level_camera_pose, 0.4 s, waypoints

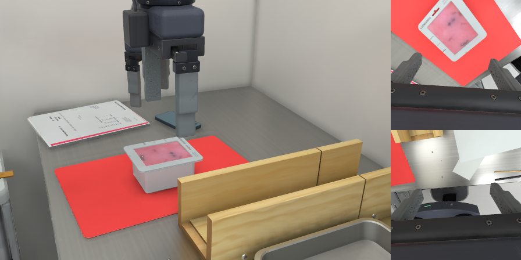R -32 189 490, 0 100 0, 37 0 -93, 110. L -89 297 857, 0 100 0, -39 0 -92, 110. Camera 1385, 0 41 91, 100 -1 0
R492547372500600500537500407110 L478574464500600500461500408110

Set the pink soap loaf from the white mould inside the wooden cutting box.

L482588465500600500426500433110
